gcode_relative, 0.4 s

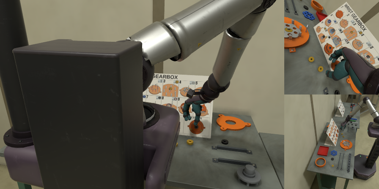R 532 -114 127, 0 0 -100, 74 68 1, 37, tips 15 21 124, 23 73 126, 6 73 125, -10 40 66, -22 39 60. Base. Camera -351 -159 586, 89 27 -36, 28 -96 -1

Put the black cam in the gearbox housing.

G91 G1 X35.2 Y-86.7 Z-21.0 A0.0 B0.5 C-15.9 S36.7
